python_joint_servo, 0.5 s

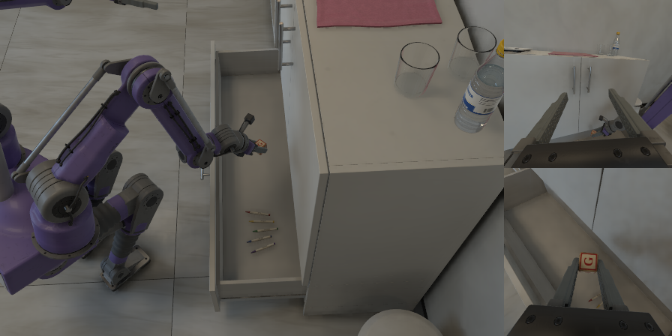R joints 12 45 153 15 40 160, 542 -279 271, 62 0 -79, 1 -100 0, 33. L joints 9 -4 105 92 72 86, 481 22 753, 45 -89 -7, -88 -45 16, 80. Torso joints 5. Camera -182 -962 1626, 40 39 -83, 68 -74 -3
right.servo_j([0.213, 0.781, 2.670, 0.268, 0.692, 2.796])
right.gripper.move(0.033)
left.servo_j([0.151, -0.064, 1.841, 1.613, 1.254, 1.505])
left.gripper.move(0.080)
torso.move(0.005)

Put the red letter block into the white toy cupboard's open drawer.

right.servo_j([0.212, 0.837, 2.695, 0.265, 0.702, 2.801])
right.gripper.move(0.000)
left.servo_j([0.149, -0.060, 1.848, 1.611, 1.252, 1.506])
